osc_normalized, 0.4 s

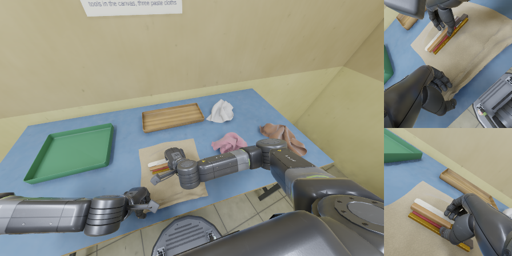R 393 -4 30, 23 19 -96, 97 7 24, 27, tips 15 26 124, 21 68 125, 4 67 125, -13 68 122, -28 68 110. L 230 115 25, -29 0 -96, -94 20 28, 26, tips 15 -26 124, 21 -68 126, 4 -67 126, -13 -68 121, -27 -70 109. Base. Camera 82 -21 601, 64 -19 -74, -27 -96 1

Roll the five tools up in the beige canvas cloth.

[-0.005, -0.003, 0.082, -0.012, 0.061, 0.055, 0.32, 0.001, -0.020, 0.007, 0.000, 0.020, 0.000, 0.000, 0.024, 0.005, 0.000, 0.028, 0.004, 0.000, 0.027, -0.004, 0.031, 0.007, 0.078, -0.009, 0.075, -0.014, 0.32, 0.000, 0.020, 0.000, 0.000, -0.018, 0.000, 0.000, -0.024, 0.000, 0.000, -0.018, 0.000, -0.003, -0.021, -0.002, 0.000, 0.000, 0.000]
